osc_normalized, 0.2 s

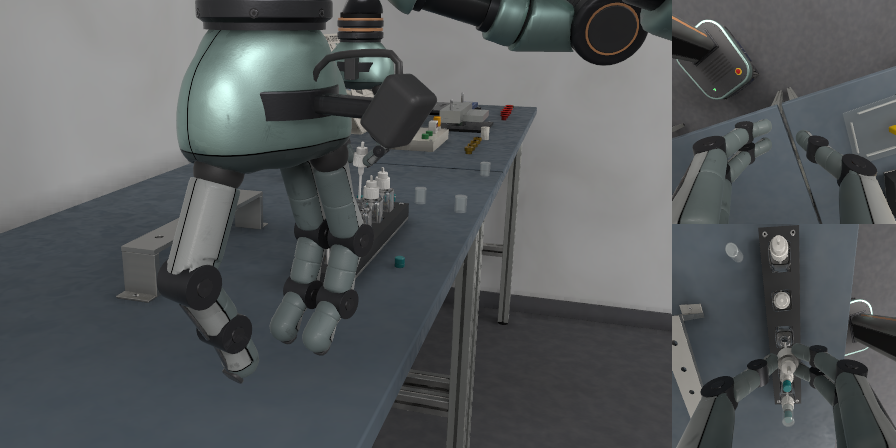R 389 -293 987, 0 -1 -100, -96 27 0, 13, tips 0 -14 145, 12 16 146, -12 16 146. L 421 333 1013, 0 0 -100, 60 80 0, 26, tips 0 22 146, 12 -21 146, -12 -21 147. Base. Camera 374 656 1164, 5 -96 -28, -100 -5 0

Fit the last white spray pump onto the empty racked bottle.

[0.000, -0.002, -0.033, 0.000, 0.000, 0.000, 1.00, 0.000, 0.000, 0.000, 0.000, 0.000, 0.000, 0.000, 0.000, 0.000, 0.000, 0.000, 0.000, 0.000, 0.000, 0.000, 0.59, 0.000, 0.000, 0.000, 0.000, 0.000, 0.000, 0.000, 0.000, 0.000, 0.000, 0.000, 0.000]
